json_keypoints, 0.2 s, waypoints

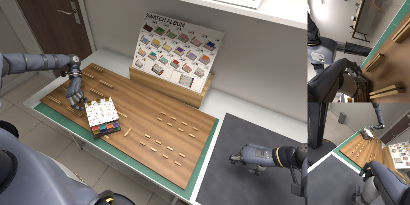R 465 -433 115, 0 0 -100, 0 100 0, 17, tips 17 24 107, 17 69 107, 6 43 74, -10 40 66, -22 39 60. L 421 321 66, -3 -59 -81, 97 17 -16, 29, tips 15 -25 124, 24 -69 126, 6 -69 125, -10 -41 66, -21 -39 60. Base. Camera 92 -241 748, 58 29 -76, 48 -87 3
{"right": {"points": [465.2, -433.4, 234.7, 465.1, -451.8, 114.7, 465.1, -414.5, 114.7], "thumb": [16.7, 23.9, 106.6], "index": [17.1, 69.1, 107.4], "middle": [6.4, 43.2, 74.0], "ring": [-9.8, 40.1, 66.2], "little": [-21.5, 39.2, 59.6]}, "left": {"points": [424.8, 391.9, 162.4, 444.5, 325.2, 61.5, 396.9, 317.0, 69.6], "thumb": [15.2, -25.1, 124.1], "index": [24.0, -69.2, 125.8], "middle": [6.4, -68.8, 124.9], "ring": [-9.7, -40.6, 66.1], "little": [-20.9, -39.1, 59.5]}, "base": [0.0, 0.0, 0.000]}

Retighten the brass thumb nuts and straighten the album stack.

{"right": {"points": [464.9, -433.0, 234.6, 464.7, -452.2, 114.7, 464.6, -414.8, 114.6], "thumb": [16.6, 23.3, 106.6], "index": [16.7, 70.1, 108.4], "middle": [6.4, 44.0, 72.5], "ring": [-9.8, 40.2, 65.5], "little": [-21.1, 39.2, 58.8]}, "left": {"points": [423.2, 386.0, 154.0, 443.0, 319.0, 53.3, 395.3, 310.6, 61.5], "thumb": [15.2, -24.3, 124.9], "index": [23.9, -68.2, 125.5], "little": [-21.6, -39.2, 58.8]}, "base": [-0.1, 0.0, 0.001]}
